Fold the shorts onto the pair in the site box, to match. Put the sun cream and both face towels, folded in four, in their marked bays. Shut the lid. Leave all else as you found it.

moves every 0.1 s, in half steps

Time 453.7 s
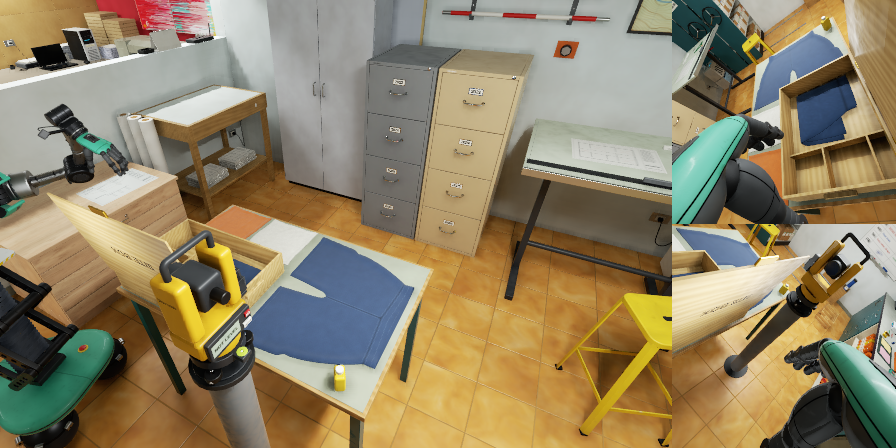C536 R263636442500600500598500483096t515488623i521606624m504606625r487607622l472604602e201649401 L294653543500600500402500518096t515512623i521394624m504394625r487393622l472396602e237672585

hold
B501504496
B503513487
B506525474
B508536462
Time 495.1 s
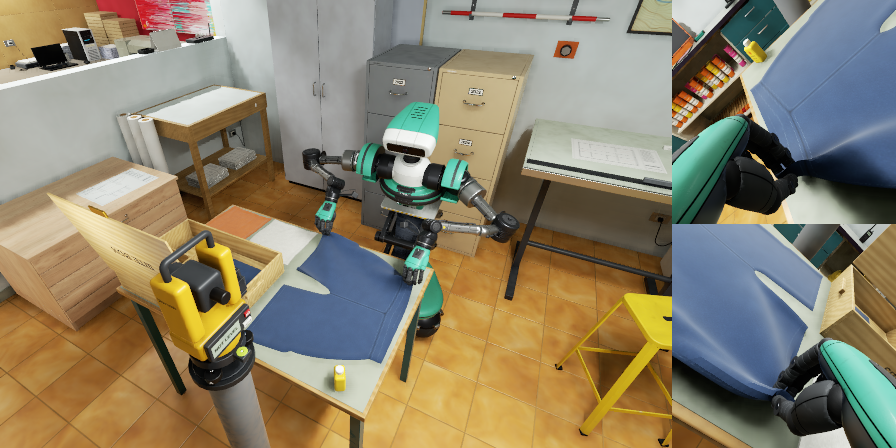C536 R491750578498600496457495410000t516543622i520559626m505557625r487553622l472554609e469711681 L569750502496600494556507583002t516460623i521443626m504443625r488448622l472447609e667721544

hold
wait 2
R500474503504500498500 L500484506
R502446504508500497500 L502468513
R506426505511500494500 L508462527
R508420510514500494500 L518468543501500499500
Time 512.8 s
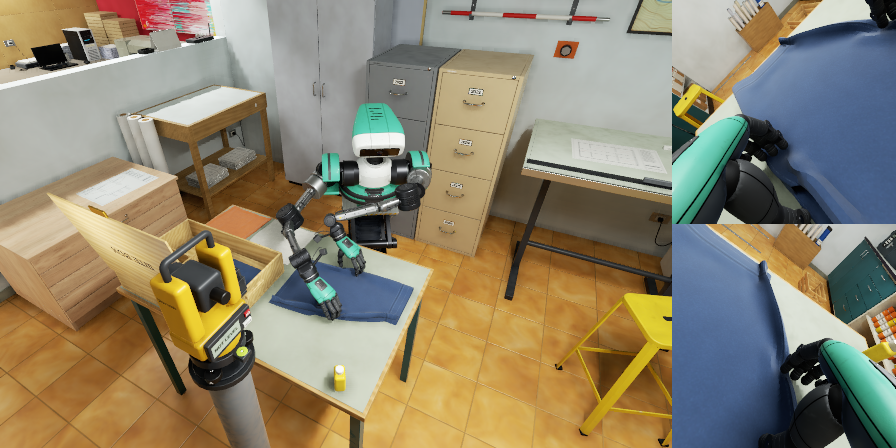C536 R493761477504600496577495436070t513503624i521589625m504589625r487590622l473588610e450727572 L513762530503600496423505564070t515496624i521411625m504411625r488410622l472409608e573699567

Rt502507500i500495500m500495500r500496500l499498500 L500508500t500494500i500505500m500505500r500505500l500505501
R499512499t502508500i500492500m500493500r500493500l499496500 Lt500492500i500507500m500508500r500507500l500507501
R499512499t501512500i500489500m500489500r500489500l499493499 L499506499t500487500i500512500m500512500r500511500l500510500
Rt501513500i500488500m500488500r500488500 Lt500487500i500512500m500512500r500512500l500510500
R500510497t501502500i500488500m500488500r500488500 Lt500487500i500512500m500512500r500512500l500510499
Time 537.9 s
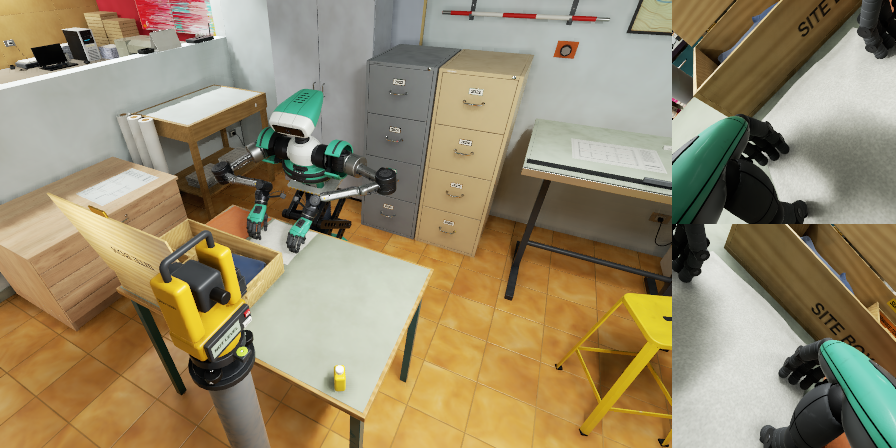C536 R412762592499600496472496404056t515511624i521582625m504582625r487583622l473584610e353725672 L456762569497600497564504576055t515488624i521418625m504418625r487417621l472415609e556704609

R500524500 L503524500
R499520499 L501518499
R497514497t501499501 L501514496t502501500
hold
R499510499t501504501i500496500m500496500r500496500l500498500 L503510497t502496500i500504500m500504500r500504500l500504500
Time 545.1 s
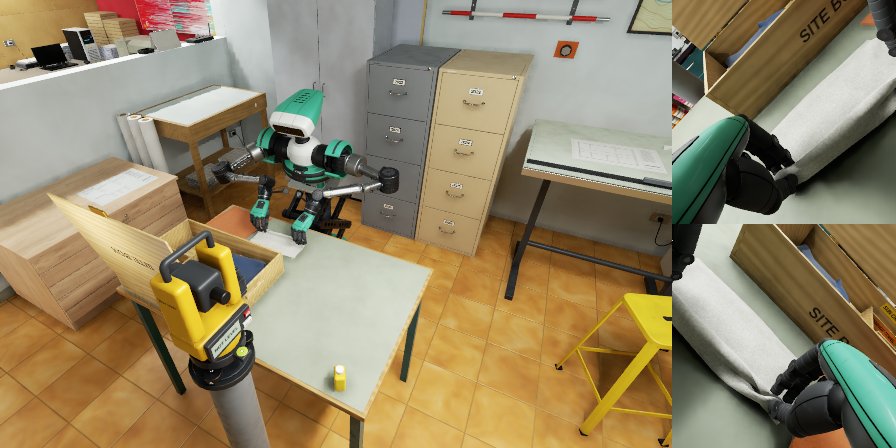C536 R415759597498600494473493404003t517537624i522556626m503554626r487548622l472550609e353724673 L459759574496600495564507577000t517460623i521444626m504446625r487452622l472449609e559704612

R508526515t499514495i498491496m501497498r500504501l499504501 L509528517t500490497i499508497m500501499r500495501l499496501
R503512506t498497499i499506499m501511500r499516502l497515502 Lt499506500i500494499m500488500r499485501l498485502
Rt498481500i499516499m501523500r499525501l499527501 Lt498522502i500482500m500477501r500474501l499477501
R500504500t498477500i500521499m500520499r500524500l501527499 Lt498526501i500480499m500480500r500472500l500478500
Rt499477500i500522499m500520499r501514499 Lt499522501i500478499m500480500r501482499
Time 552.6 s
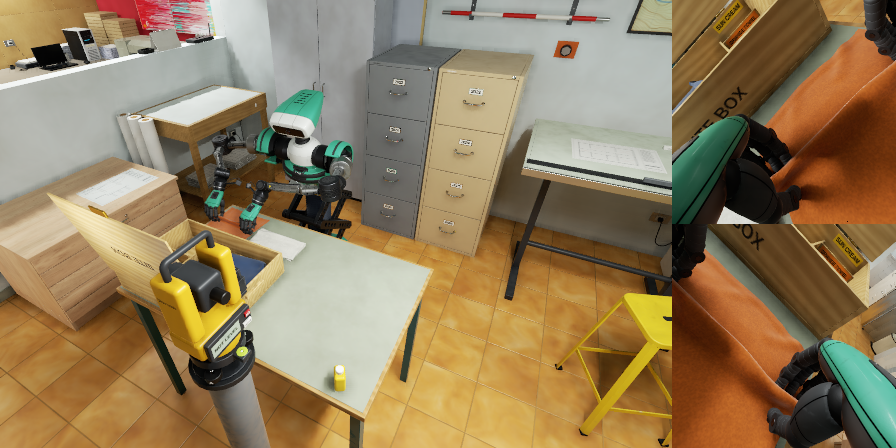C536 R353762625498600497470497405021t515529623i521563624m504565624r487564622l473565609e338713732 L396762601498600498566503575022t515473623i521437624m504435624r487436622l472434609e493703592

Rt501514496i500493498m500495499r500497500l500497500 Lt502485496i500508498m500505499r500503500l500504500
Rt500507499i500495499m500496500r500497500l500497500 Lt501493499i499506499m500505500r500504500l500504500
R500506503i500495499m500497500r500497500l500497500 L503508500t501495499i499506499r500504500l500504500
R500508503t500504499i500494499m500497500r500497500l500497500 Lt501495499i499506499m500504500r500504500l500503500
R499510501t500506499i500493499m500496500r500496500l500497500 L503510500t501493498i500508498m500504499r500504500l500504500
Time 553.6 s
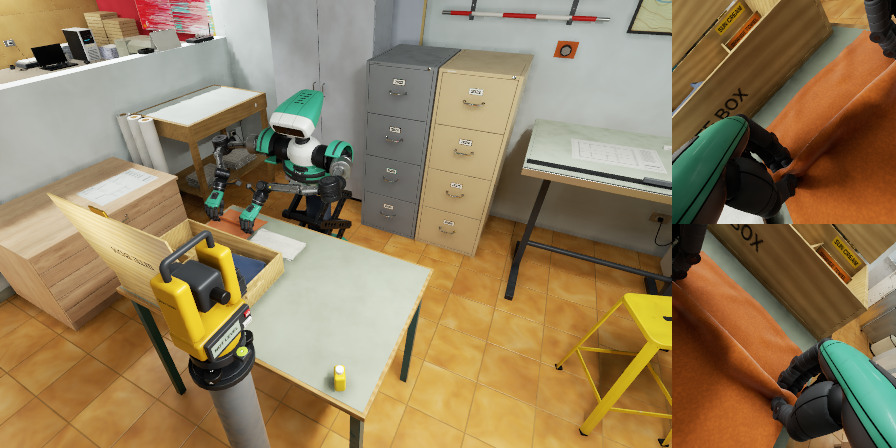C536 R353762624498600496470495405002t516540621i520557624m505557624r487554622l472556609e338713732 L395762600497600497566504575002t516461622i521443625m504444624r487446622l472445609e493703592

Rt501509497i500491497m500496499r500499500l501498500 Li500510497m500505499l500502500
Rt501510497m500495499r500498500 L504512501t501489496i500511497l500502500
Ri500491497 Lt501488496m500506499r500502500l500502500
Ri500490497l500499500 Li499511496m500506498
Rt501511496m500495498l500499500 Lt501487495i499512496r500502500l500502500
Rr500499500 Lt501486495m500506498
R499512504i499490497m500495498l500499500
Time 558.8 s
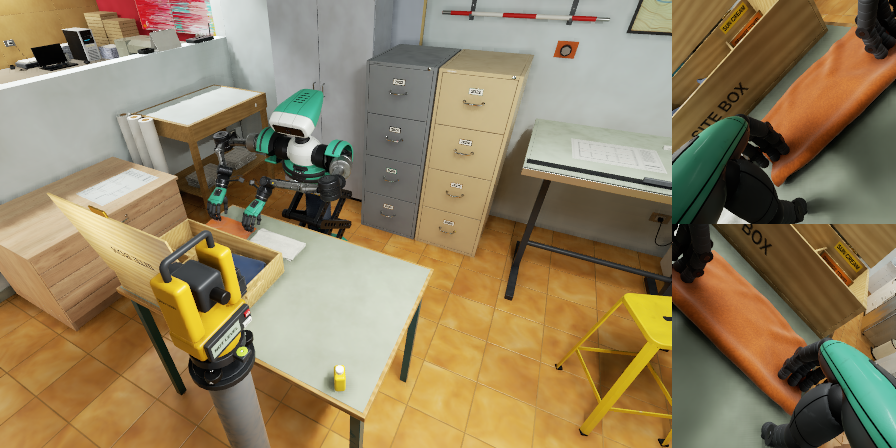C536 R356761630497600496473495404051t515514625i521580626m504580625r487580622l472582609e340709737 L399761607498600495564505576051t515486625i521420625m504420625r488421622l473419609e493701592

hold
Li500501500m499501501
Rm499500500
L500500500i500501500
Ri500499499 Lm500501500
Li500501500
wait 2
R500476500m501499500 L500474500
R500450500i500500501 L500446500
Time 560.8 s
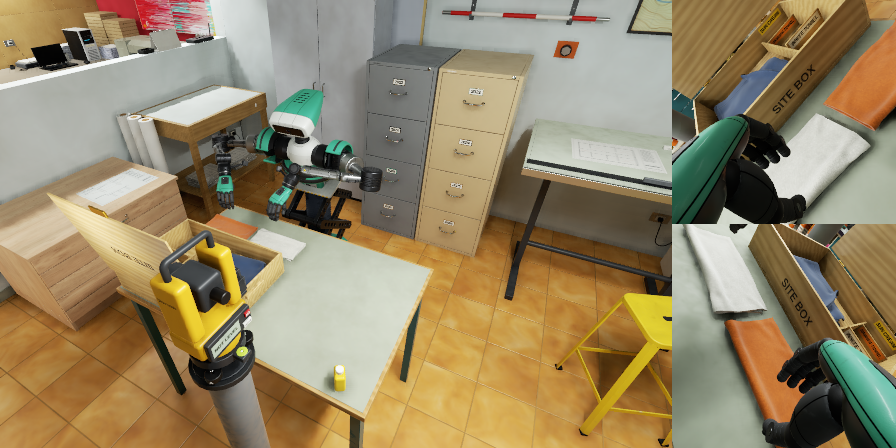C536 R373743627501600495520495402044t515517624i521576625m504577625r487577622l472579609e338709732 L436734590497600496571505570044t515482625i521423625m504422626r488422622l473420609e538695598

R544498494501464499500t500501500m500499500 L596474457501506499500e597514554
R542498492500466497500t500501500m499500500r500498500l500499500e496506472 L594474459501508499500t500501500r500501500l500501500e591516561
R544498494500466497500t500504500i500498500m500498500 L595472462500508500500
R544496494500466500500t500501500m500498500r500498500l500498500 L596472460500506500500
R545500495500464500500t500505500i500498500 L594476459501506499500t500499500i500501500m500501500
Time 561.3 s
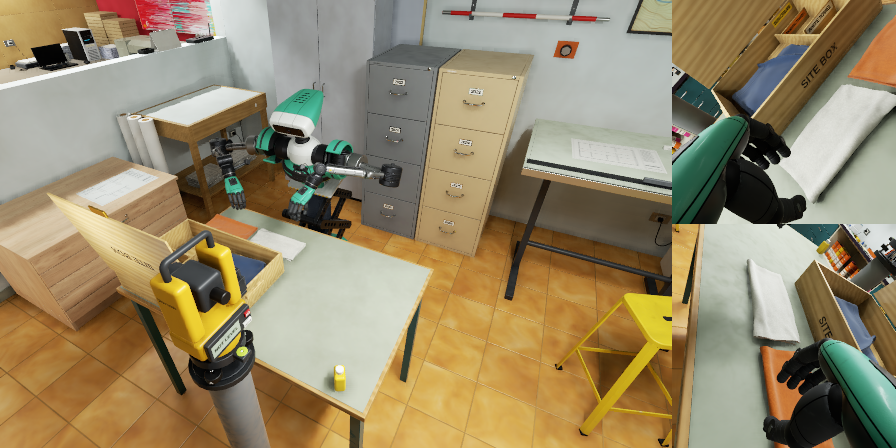C536 R385742625503600496550495414039t515520624i521574625m504575625r487575622l472577609e337712723 L462727580496600496575505565045t515483625i521423625m504423625r488423622l472421609e561699615

R544498494500464500500t499500500m500498500l500498500 L593476458501508499500i501500500m500499500r500501500l500501500
R544498494501466499500t500499500m500499500 L594476456501508499500t500495499i500502500m500501500
R544496494501466499500t500499500r500499500 L594474456501506499500t500499500i500501500m500501500r500501500
R544496494500466497500i500499500m500499500 L596474457501506499500t500496500i500502500l500501500
R542498492500466497500t500501500r500498500l500499500 L599476457500508497500t500501500i500501500m500501500r500501500
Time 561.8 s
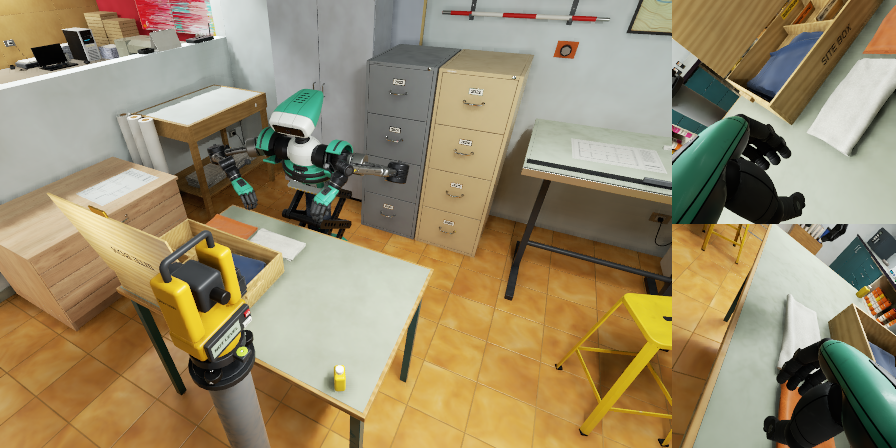C536 R397742624505600497575494434038t515520624i521573625m504573625r487574622l472576609e337717712 L487721568497600498580504560040t515480624i521425625m504424625r488424622l472422609e572703629

R541498494500468500500t500505499i500498500 L596476460499508499500
R538498497500470500500t500501500m500499500 L588476463500506500500
R530498497500476500500t500504500m500499500 L569480471501504499500
R522498496501482499500t500499500 L549486479501504499500
R511498497500490500500t500499500 L526492489
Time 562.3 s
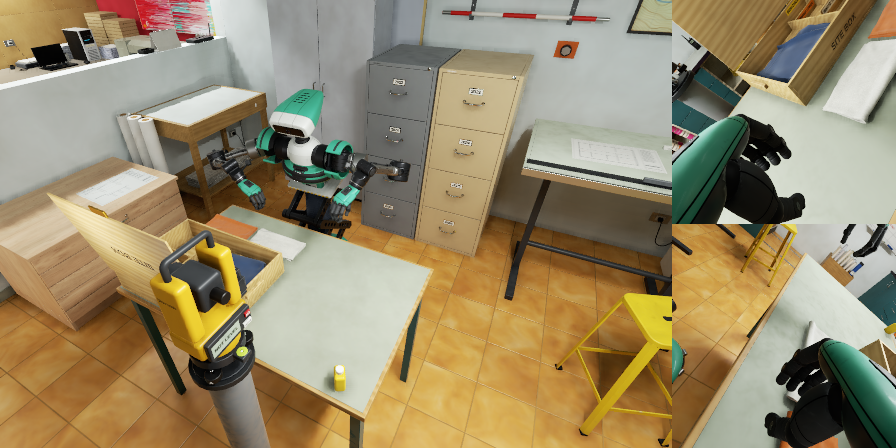C536 R404742623506600499588495452033t515524624i521571625m504572625r487573622l472575609e339720701 L505716561497600498583504556041t515481624i521426625m504425625r488425622l472422609e574704633

hold
L500498500
R500500503
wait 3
L500498500
hold
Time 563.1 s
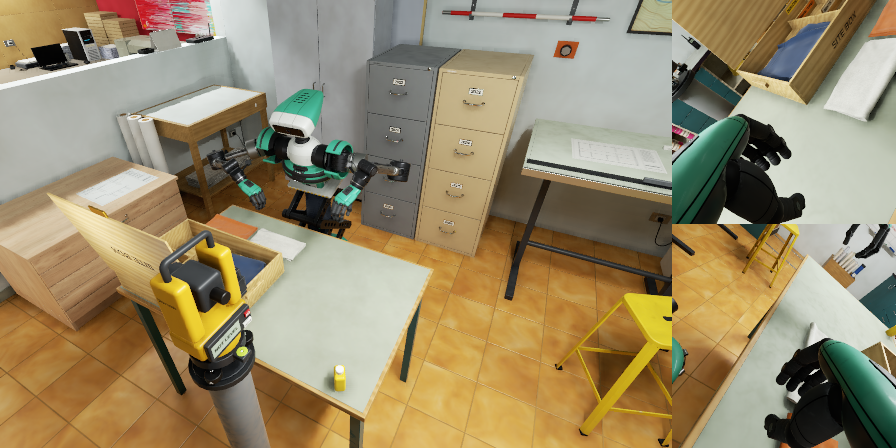C536 R405742623506600499588495453034t515522624i521571625m504572625r487573622l472575609e339720701 L506715560497600498583503556041t515481624i521426625m504425625r488425622l472422609e574704633

hold
hold
B502500500
B508499500
B516499500
B524498499
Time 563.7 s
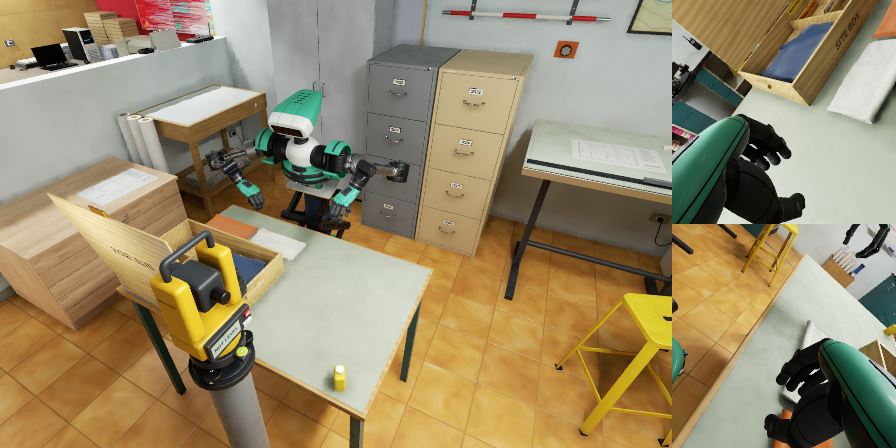C536 R403741619505600498588495453034t515522624i521571625m504572625r487573622l472575609e337720698 L504715557497600498583504556041t515481624i521426625m504425625r488425622l472422609e572704631

B530498499
B534497500
B535497500
B534497499
B531498499
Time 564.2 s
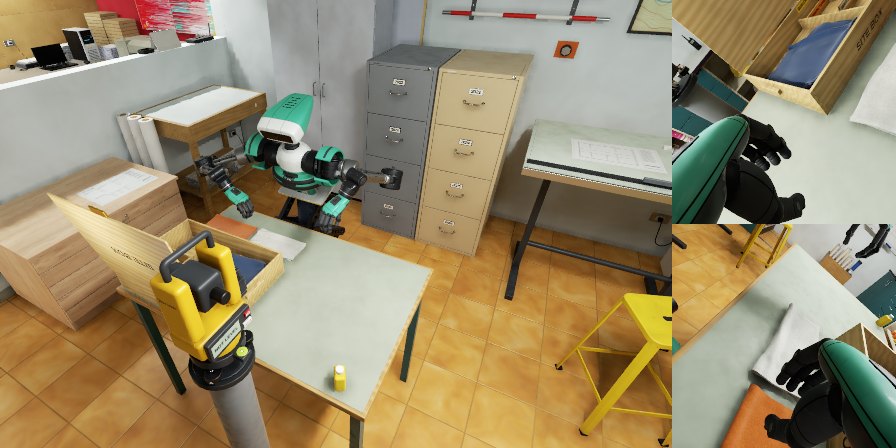C536 R393742605506600499588495453034t515522624i521571625m504572625r487573622l472575609e328720683 L495715543497600498583503556041t515481624i521426625m504425625r488425622l472422609e563704616

B526498500
B519499500
B511499500
hold
hold
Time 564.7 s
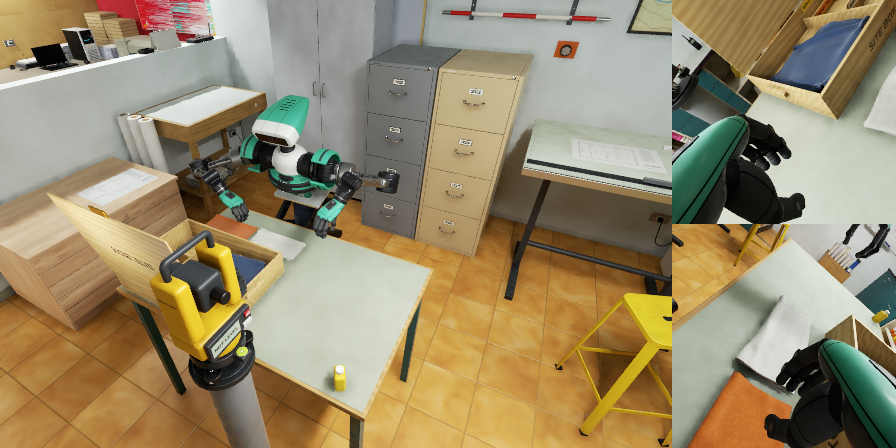C536 R389742598506600499588495453034t515522624i521571625m504572625r487573622l472575609e323720676 L490716535497600498583503556041t515481624i521426625m504425625r488425622l472422609e558704608

hold
hold
hold
R501514496
R505536491499500501500
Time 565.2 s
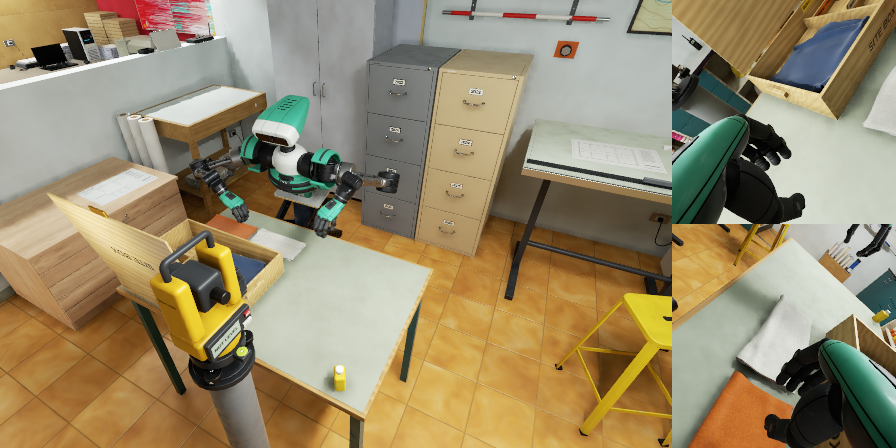C536 R389744597505600499588495453034t515522624i521571625m504572625r487573622l472575609e324720676 L490715535497600498583503556041t515481624i521426625m504425625r488425622l472422609e558704608

R508560485
R511574483500500503500
R508574485
R504564493
R501544499
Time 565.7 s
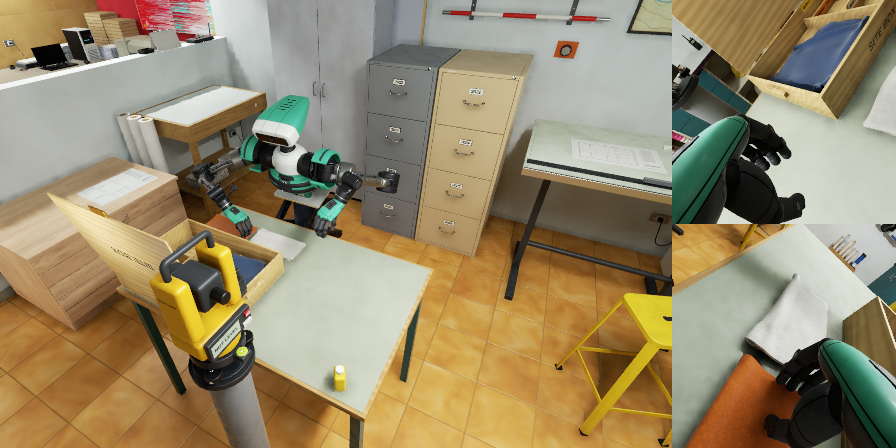C536 R391761594504600499588496453034t515522624i521571625m504572625r487572622l472575609e326727675 L490715535497600498583503556041t515481624i521426625m504425625r488425622l472422609e558704608

R501524501
R501516501
R500512500i500501500
R500510500t501504500i500496500m500496500r500496500l500495500
R499508501
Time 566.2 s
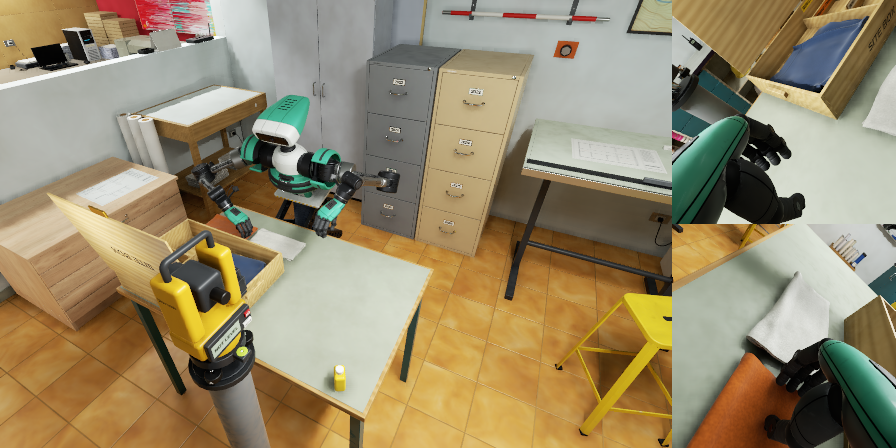C536 R391762594503600498588496453034t515522624i521571625m504571625r487572622l472574609e326728675 L490716536497600498583504556041t515481624i521426625m504425625r488425622l472422609e558704608

Rt500509500m500496500r500494500l500494500
Rt500504500i500496500m500496500r500494500l501494500
R500506500t500499500i500491500m500496500r500494500
Ri500496500m500496500r500494500l500495500
Ri500495500m500496500r500494500l500496500
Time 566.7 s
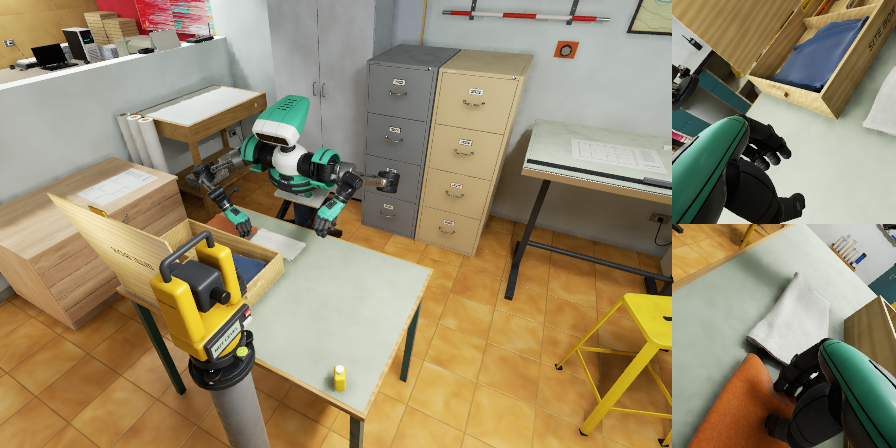C536 R391762594503600498588496453025t514523624i521562625m504564625r487562622l472564609e326728675 L490715536497600498583504556041t515481624i521426625m504425625r488425622l472422609e558704608

Ri500495500m500496500r500494500l500496500
Ri500496500m500496500r500494500l500496500
R499508501i500495500m500496501r500494499l500496500
Ri500495500m500496501r500494499l500496500
Ri500495500m500496501r500494500l500496500
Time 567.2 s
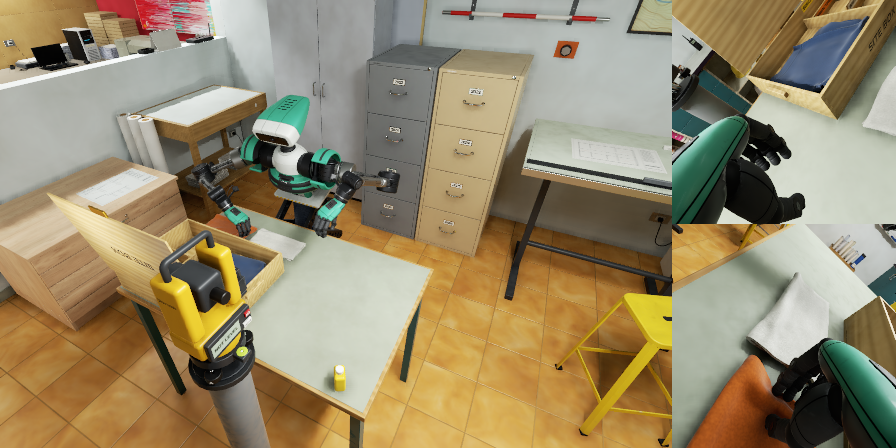C536 R391761594504600498588496453019t514523624i521556626m504557625r487553621l472558609e326728675 L490715536497600498583504556041t515481624i521426625m504425625r488425622l472422609e558704608

Ri500494500m500495500r500495500l500496500
Ri500494500m500495500r500495500l500496500
Ri500493499m500495500l500495500
Ri500494498m500495500r500497500l500495500
Rm500495500l500495500
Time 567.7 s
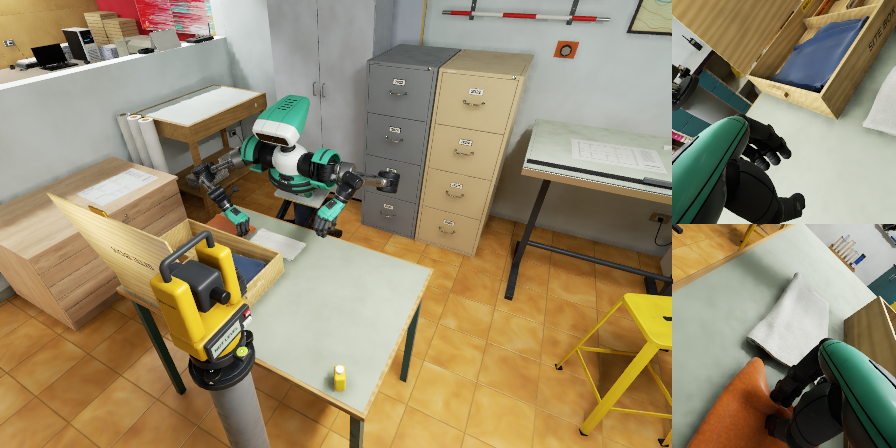C536 R391761594504600498588496453011t514523624i521548625m504550625r487547622l472551609e326728675 L490715536497600498583504556041t515481624i521426625m504425625r488425622l472422609e558704608

Rt501505500m500500499
Rt501512499i500496499m500499499
Rt502519496i499492497m500498498
R499506501t502520495i499490496m500496498
Rt502518495m500495498
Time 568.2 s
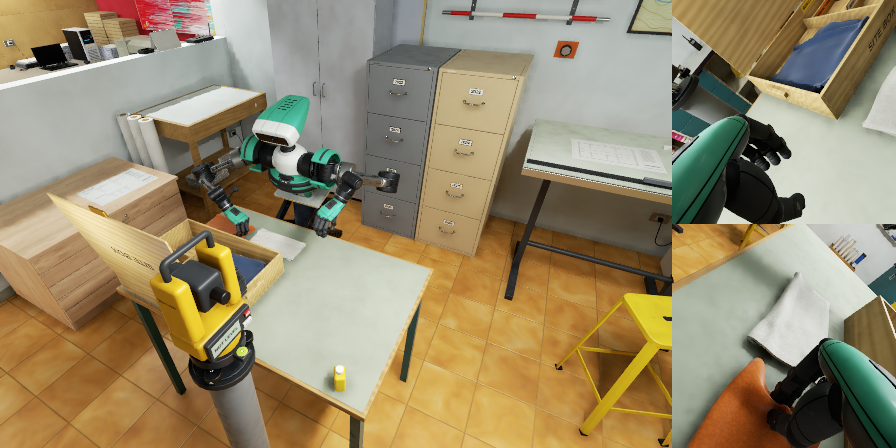C536 R391762594504600498588496453005t514528624i521547624m504549624r487547622l472549609e326728675 L490715536497600498583504556041t515481624i521426625m504425625r488425622l472422609e558704608

Rt502518496
R494496503498498496500t502518495m500494498
R483480509494498489500t502519495
R471464514491500481500t502519495m501493498
R463454520488500475500
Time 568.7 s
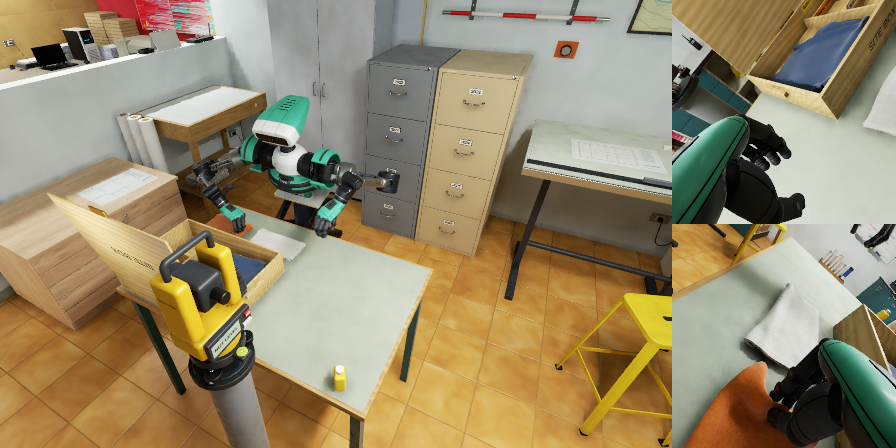C536 R387756596513599493588485454003t515529624i522547625m504548626r487547622l472549609e325727681 L490715535497600498583504556041t515481624i521426625m504425625r488425622l472422609e558704608

R453456525486498474500
R445464531486500474500t502519495
R436474534487500472500
R429482536487500472500
R429492536488500475500t502519494
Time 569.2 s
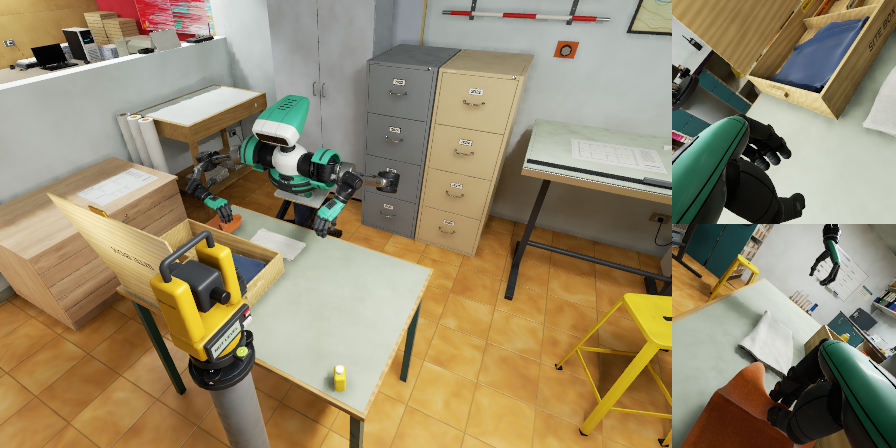C536 R372748604536591481581459458002t515531624i522547625m504549626r487547622l472549609e323722701 L490715535497600498583504556041t515481624i521426625m504425625r488425622l472422609e558704608

R434504534489500476500
R438514533490498478500
R442520531491498481500
R445524528491500483500
R449528526494500486500
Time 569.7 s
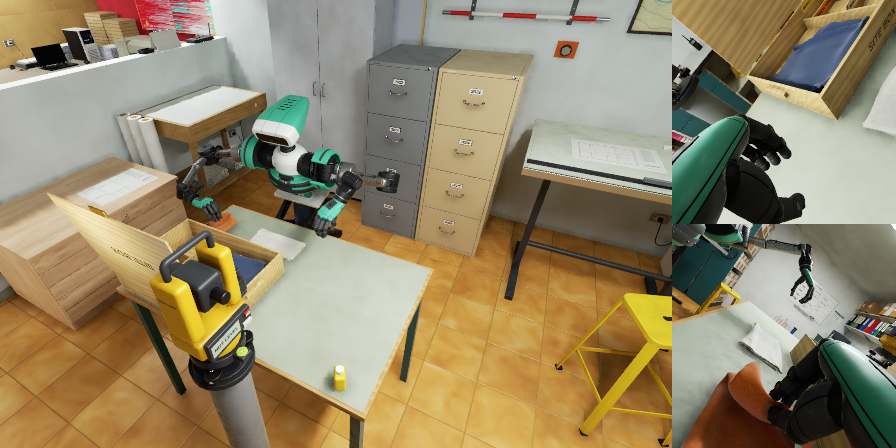C536 R358752611551582473573443462002t515531624i522548625m504549627r487547622l472549609e325717712 L490715535497600498583504556041t515481624i521426625m504425625r488425622l472422609e558704608

R457530523497500489500
R467530519e500496503
R477522514t502516495i498492496m500495496r500502500l500502500
R485506508t501509498i499502500m500503498r500508500l499507501
R489498506t500505500i499508501m500507499r500508500l500509500
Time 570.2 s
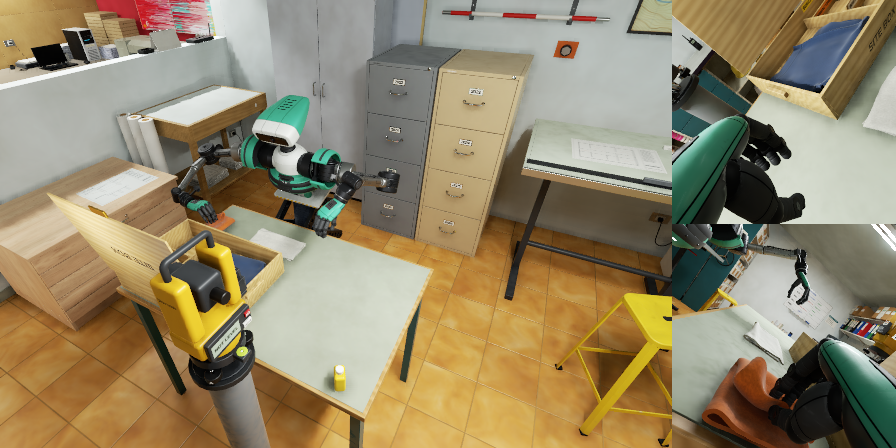C536 R350757616555579472570438463004t515533624i522552626m503552626r487551622l472553609e325717713 L490715535497600498583504556041t515481624i521426625m504425625r488425622l472422609e558704608

R486494509t500497500i499516501m501513500r500515500l500515500
R478490512t500500501i499508499m501507499r500508500l500506500
R468484517t500494500i499511498m501511498r500509500l499510500
R467474516502500504500t500499500i500502499m500503499r500503500l501503500
R474464514505500510500t500493500i500506500m500507500r500507500l501508500
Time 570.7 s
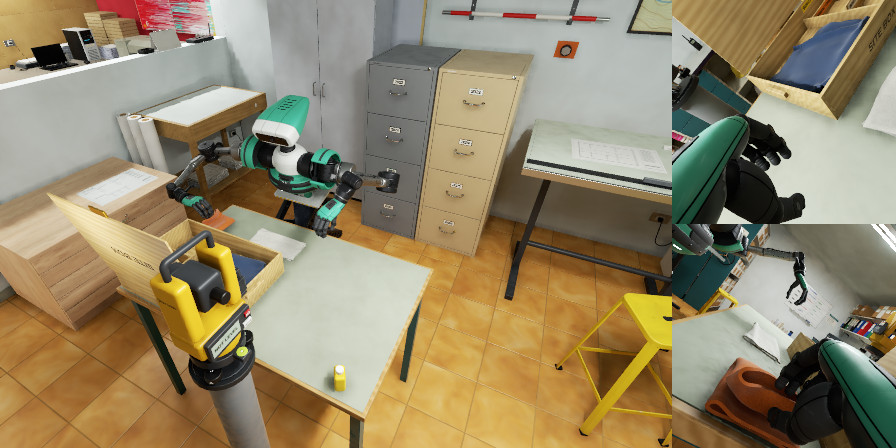C536 R343753619553580473571440463020t515530624i521565625m504565625r487564622l472566609e325714714 L490715535497600498583503556041t515481624i521426625m504425625r488425622l472422609e558704608

R485454511509500517500t500489500i501509501m499509501r500511500l500511500
R500446503512498525500l500510500
R510446495516498530500i500506500
R518454492516500530500m500502500
R525466490517500529500
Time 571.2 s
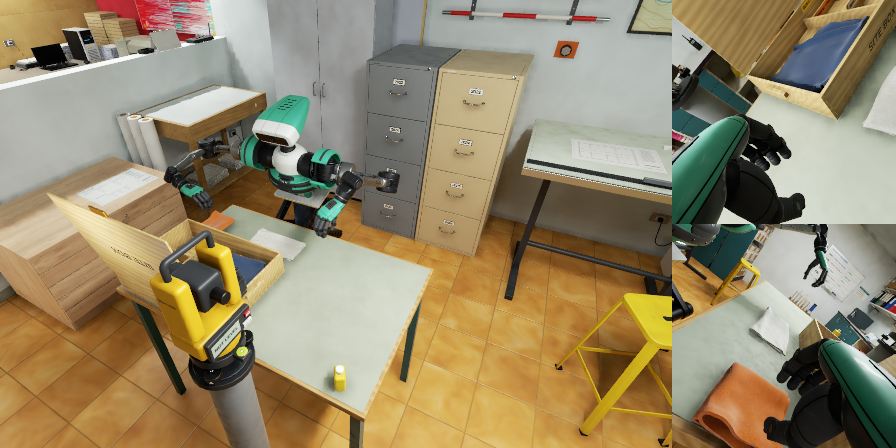C536 R344741619532593484583464457040t514519624i521574625m504574625r487574622l472577609e325709715 L490715535497600498583503556041t515481624i521426625m504425625r488425622l472422609e558704608

R535476488516500530500
R538482488514500529500
R536484487514500526500
R532486489512500522500
R525490490508500518500
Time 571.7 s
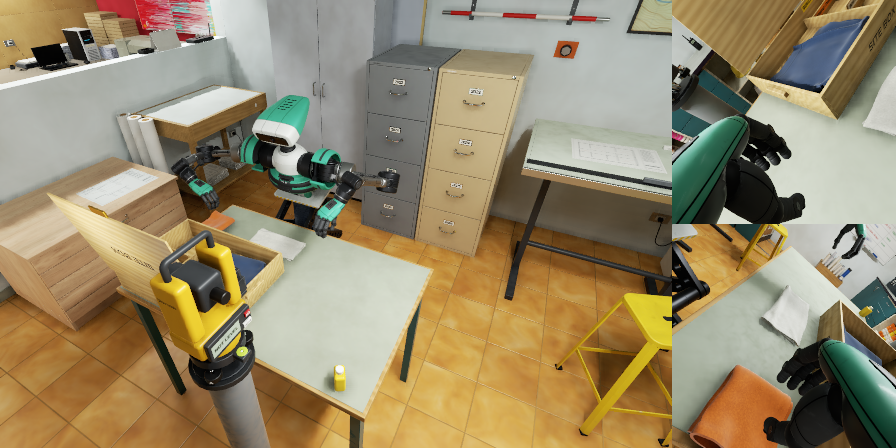C536 R352737617509600496588491454040t514519624i521574625m504575625r487574622l472577609e323714707 L490715535497600498583503556041t515481624i521426625m504425625r488425622l472422609e558704608

R515494495505500513500
hold
hold
hold
R506510497
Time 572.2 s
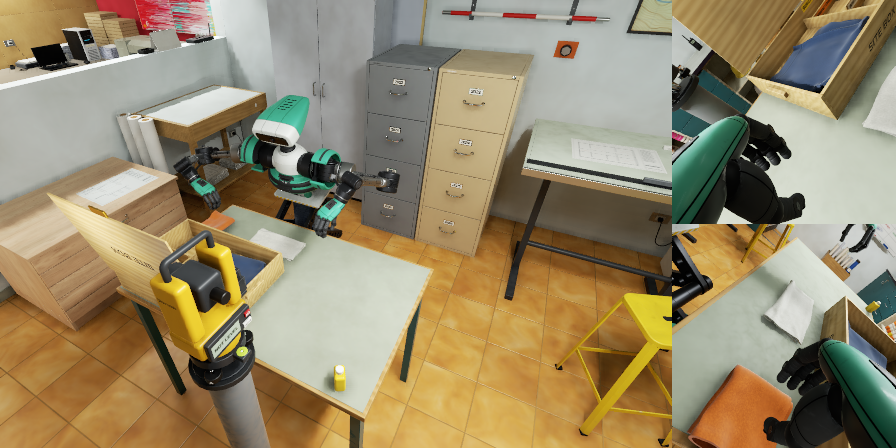C536 R353737616505600498589495454040t514519624i521574625m504575625r487574622l472577609e322715704 L490715535497600498583503556041t515481624i521426625m504425625r488425622l472422609e558704608

R512532490
R519556485501502501500
R523570481
R526574480
R523572483500502500500
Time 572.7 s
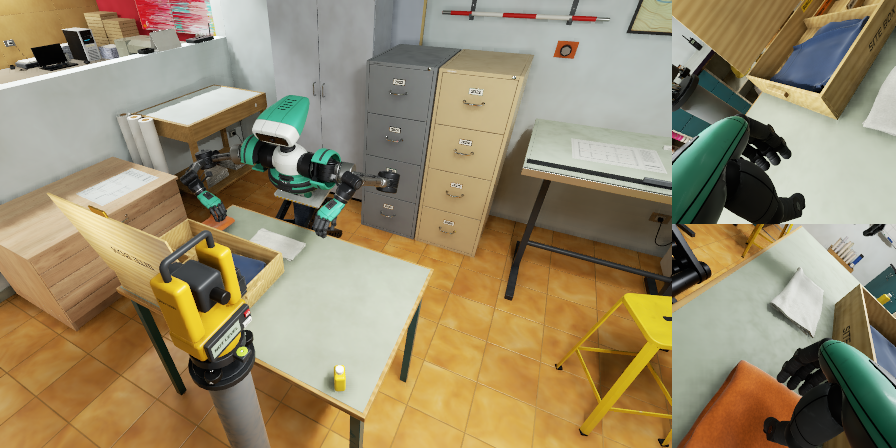C536 R358753612504600499588496453040t514519624i521574625m504575625r487574622l472577609e323720702 L490715535497600498583503556041t515481624i521426625m504425625r488425622l472422609e558704608

R516566488
R508556494
R503540500
R501526501
R501518501r500501500
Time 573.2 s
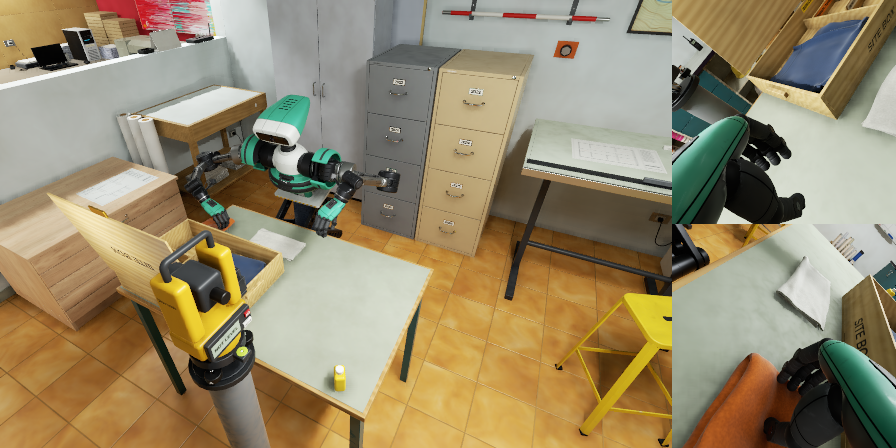C536 R360761611503600498588496452039t514519624i520574625m504572624r487574622l472577609e324723702 L491715536497600498583504556041t515481624i521426625m504425625r488425622l472422609e558704608

R500512500m500503501
R499510501t501505500i501496500m500497501r500496500l500496500
hold
R499508501t500510500i500491500r500495500l500495500
Rt500500501i500496500m500496500r500495500l500495500
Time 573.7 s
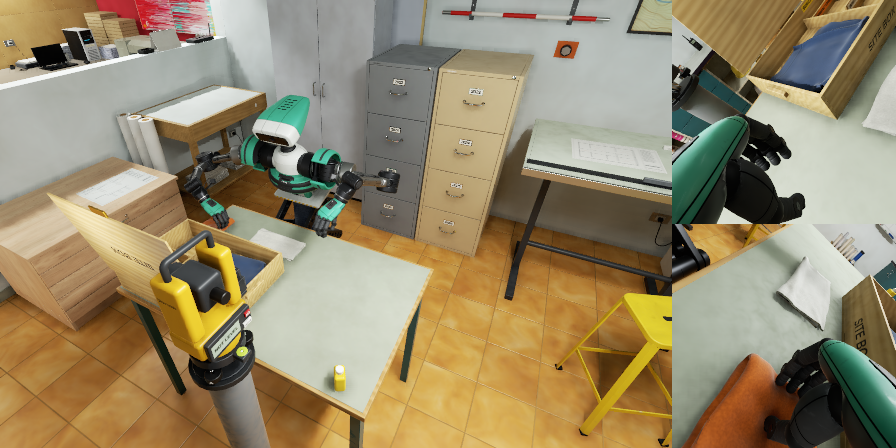C536 R360760611503600498588496452032t515522624i521569625m504569625r487570622l472572609e324723702 L490715536497600498583504556041t515481624i521426625m504425625r488425622l472422609e558704608

R500508500t500499500i500492500m500491500r500490500l500491500
R500506500i500495500m500494501r500495500l500495500
Ri500495500r500494500l501494500
Ri500495500m500495500r500494500l501494500
Ri500495500m500495500
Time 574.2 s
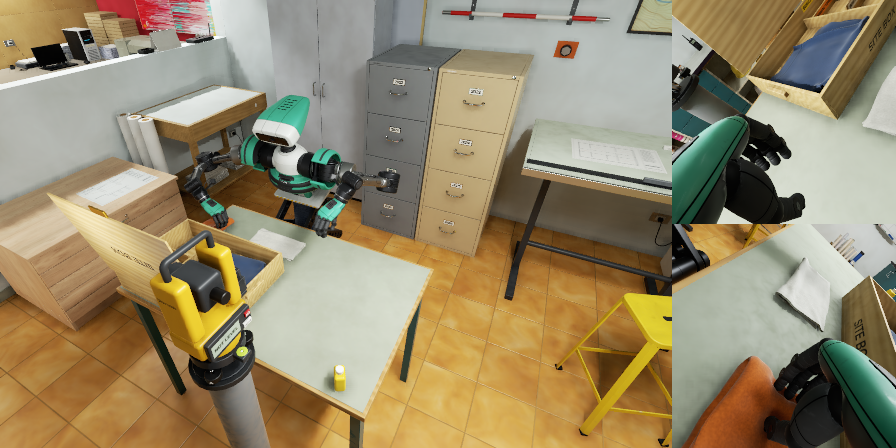C536 R360760610504600498588496453027t515520624i521563626m504562625r487562622l473563610e324723701 L490715536497600498583504556041t515481624i521426625m504425625r488425622l472422609e558704608

R497508503i500494500m500495500r500493499l500494500
Ri500494500m500495500r500493499l500494500
Ri500494500m500495500l500494500
Ri500493499m500495500r500494500l500494500
Ri500492499m500495500r501495500l500494500
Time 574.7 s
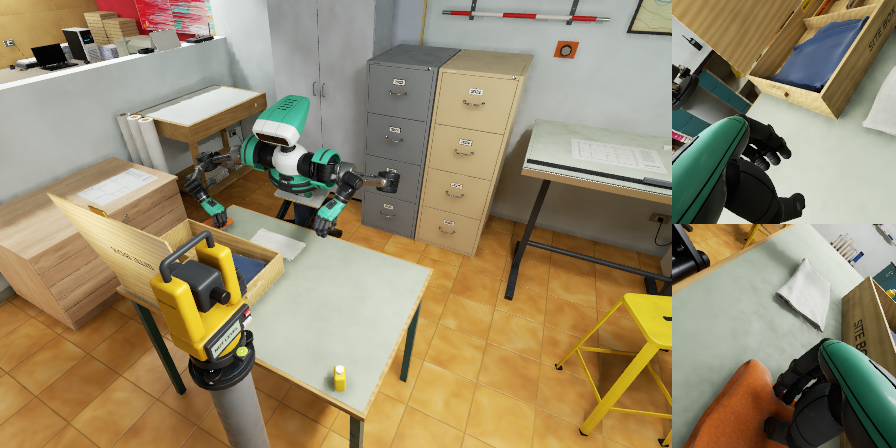C536 R360760610504600498588496453020t514520624i521556626m504554626r487553622l472553610e324723701 L490715536497600498583504556041t515481624i521426625m504425625r488425622l472422609e558704608

Ri500492499m500494500r501494500
R496508502i500493499m500494500r500495499
Rt501505500m500496499
Rt501513499i500494498
Rt502521497i499491497m501496498
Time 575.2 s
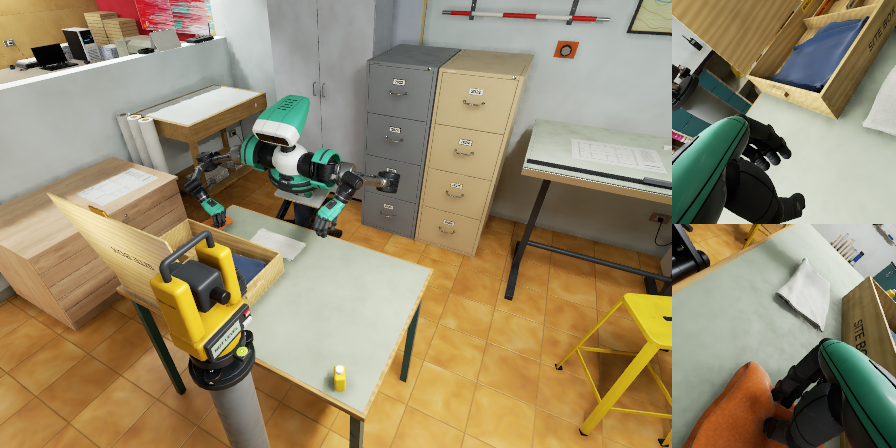C536 R360760610504600498588496453015t514520625i521550625m504550626r487548622l472550610e324723701 L490715536497600498583504556041t515481624i521426625m504425625r488425622l472422609e558704608

Rt502525495i499489496m501494497
Rt502524494i499489495m501493497
Rt502523494i499489495
Rm500493497
R499498501
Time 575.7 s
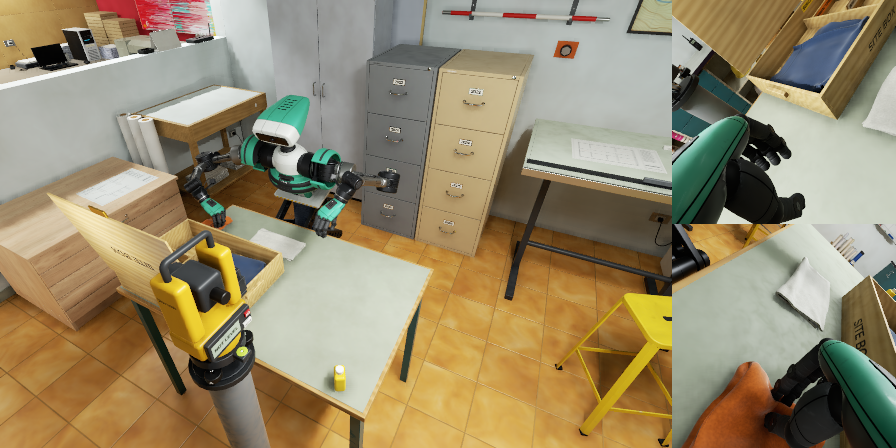C536 R360760610504600498588496453010t516524624i522548625m504549626r487548621l472549610e324723701 L490715536497600498583504556041t515481624i521426625m504425625r488425622l472422609e558704608

R499478501
R497456503500500500500
R497436503500504503500m501493497
R497426503504508504500
R494420500505516507500
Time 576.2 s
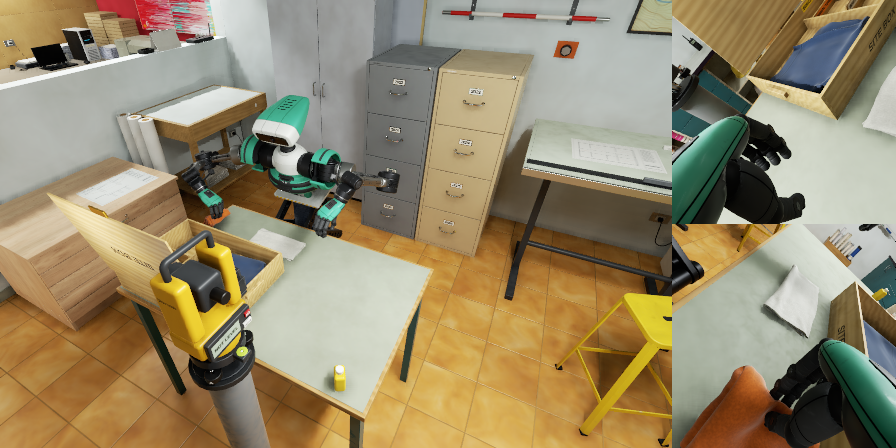C536 R359746611501600500586499449009t516525624i522549625m504549626r487548621l472550610e323720700 L490715536497600498583504556041t515481624i521426625m504425625r488425622l472422609e558704608

R491422498508522510500t501522494 L500500500
R490424499509524511500
R493430499509522511500
R496442499508518510500
R497460500505512507500
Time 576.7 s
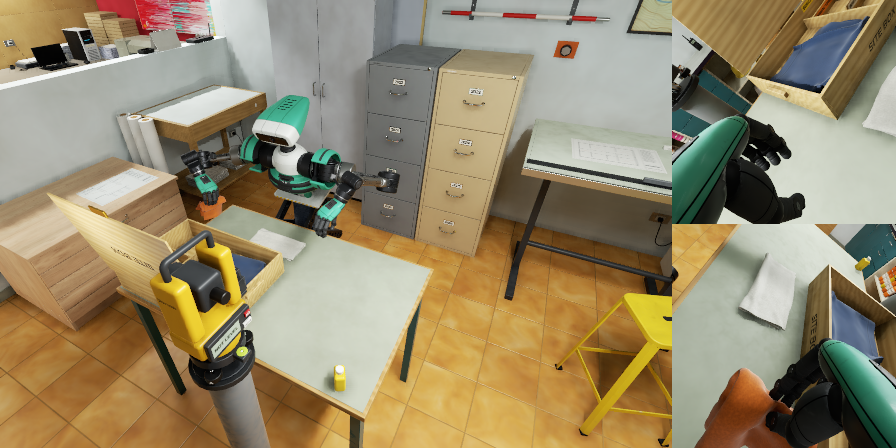C536 R357729611494600506575509435008t514525624i522548625m504549626r487548621l472550610e321717693 L490715536497600498583503556041t515481624i521426625m504425625r488425622l472422609e558704608

hold
hold
hold
hold
hold
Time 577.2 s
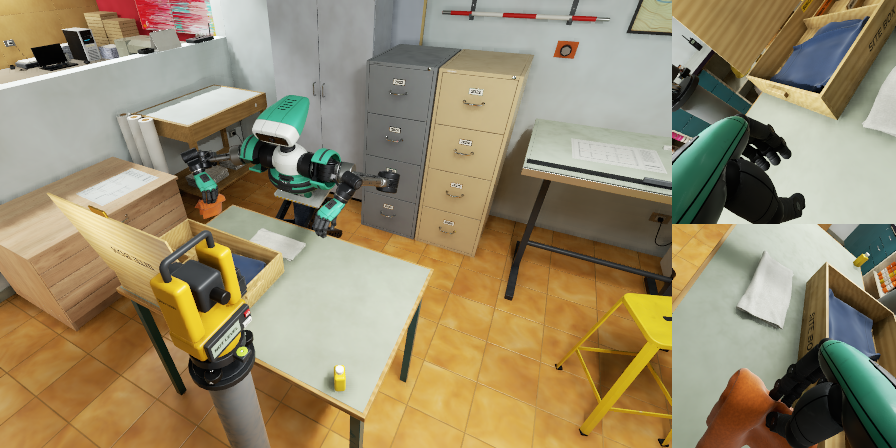C536 R357727611492599507574511433008t514525624i522548625m504549626r487548621l472550610e321716692 L490715535497600498583503556041t515481624i521426625m504425625r488425622l472422609e558704608

hold
hold
hold
hold
hold
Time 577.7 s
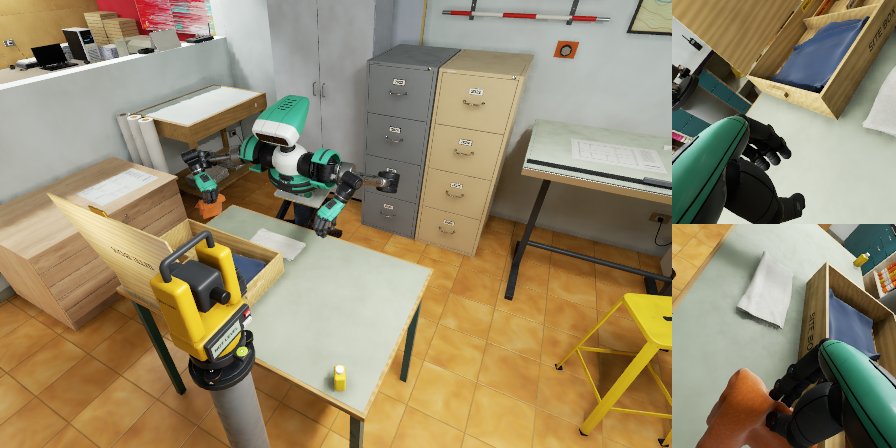C536 R357727611492599507574511433008t514525624i522548625m504549626r487548621l472550610e321716692 L490715535497600498583503556041t515481624i521426625m504425625r488425622l472422609e558704608

hold
hold
hold
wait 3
R500494492500510500500
R499488483501518501500
